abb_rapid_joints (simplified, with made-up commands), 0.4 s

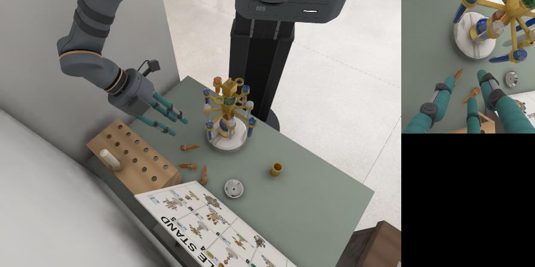R joints 1 51 66 73 -10 83 -99, 467 -218 153, -10 50 -86, -22 83 51, 42. Torso joints 875. Base. Camera 792 -33 706, -48 -17 -86, -21 97 -7
MoveAbsJ [1.4,51.1,65.8,72.7,-9.8,83.0,-98.7], v10, fine, tool0;
g_MoveTo 42.4;
Set_torso [874.6];
Set_base [0.0,0.0,0.0];

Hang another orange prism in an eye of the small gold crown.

MoveAbsJ [1.8,50.4,75.6,68.5,-5.2,73.9,-99.7], v200, fine, tool0;
